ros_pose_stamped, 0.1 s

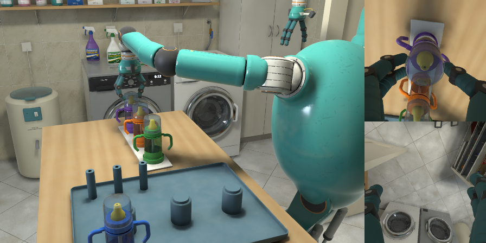R 334 -285 337, 0 0 -100, 0 100 0, 126, tips 0 -75 146, 12 74 147, -12 74 147. L 581 421 159, 1 1 -100, -21 -98 -1, 51, tips 0 35 145, 12 -33 146, -12 -33 146. Base. Camera -595 1083 580, 73 -57 -37, -62 -79 0
right_pose: {position: {x: 0.3339, y: -0.2850, z: 0.3373}, orientation: {x: 0.000, y: 1.000, z: 0.001, w: 0.002}}
right_gripper: {position: 0.1261}
right_thumb: {thumb_x: 0.0000, thumb_y: -0.0749, thumb_z: 0.1456}
right_index: {index_x: 0.0115, index_y: 0.0736, index_z: 0.1467}
right_middle: {middle_x: -0.0115, middle_y: 0.0736, middle_z: 0.1467}
left_pose: {position: {x: 0.5813, y: 0.4207, z: 0.1594}, orientation: {x: -0.994, y: 0.107, z: -0.003, w: 0.004}}
left_gripper: {position: 0.0507}
left_thumb: {thumb_x: 0.0000, thumb_y: 0.0346, thumb_z: 0.1446}
left_index: {index_x: 0.0115, index_y: -0.0332, index_z: 0.1463}
left_middle: {middle_x: -0.0115, middle_y: -0.0333, middle_z: 0.1459}
base: {forward: 0.0000, left: 0.0000, turn_left: 0.000}

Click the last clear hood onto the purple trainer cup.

right_pose: {position: {x: 0.3359, y: -0.2837, z: 0.3378}, orientation: {x: 0.000, y: 1.000, z: 0.000, w: 0.002}}
left_pose: {position: {x: 0.5812, y: 0.4207, z: 0.1514}, orientation: {x: -0.994, y: 0.108, z: 0.004, w: 0.004}}
left_gripper: {position: 0.0360}
left_thumb: {thumb_x: 0.0000, thumb_y: 0.0236, thumb_z: 0.1426}
left_index: {index_x: 0.0115, index_y: -0.0232, index_z: 0.1453}
left_middle: {middle_x: -0.0115, middle_y: -0.0243, middle_z: 0.1449}
